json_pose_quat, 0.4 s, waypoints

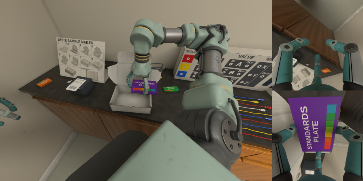R 337 -303 157, 1 0 -100, -21 98 0, 94, tips 0 -62 146, 45 28 146, -41 27 146. L 562 215 147, 6 -18 -98, -18 96 -19, 50, tips 0 33 146, 29 -16 147, -28 -17 146. Base. Head -41 46. Camera 87 -54 487, 52 -46 -72, -66 -75 0
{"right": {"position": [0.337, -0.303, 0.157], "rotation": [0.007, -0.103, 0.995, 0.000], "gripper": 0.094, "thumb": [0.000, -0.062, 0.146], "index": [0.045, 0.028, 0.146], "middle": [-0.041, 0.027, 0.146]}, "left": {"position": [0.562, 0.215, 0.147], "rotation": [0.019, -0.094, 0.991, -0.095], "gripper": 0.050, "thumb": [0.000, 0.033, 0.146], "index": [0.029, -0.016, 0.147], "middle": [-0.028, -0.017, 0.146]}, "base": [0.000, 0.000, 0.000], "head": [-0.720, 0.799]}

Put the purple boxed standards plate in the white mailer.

{"right": {"position": [0.359, -0.279, 0.143], "rotation": [-0.001, -0.114, 0.994, -0.001], "gripper": 0.079, "thumb": [0.001, -0.046, 0.147], "index": [0.024, 0.015, 0.143], "middle": [-0.025, 0.019, 0.144]}, "head": [-0.719, 0.799]}
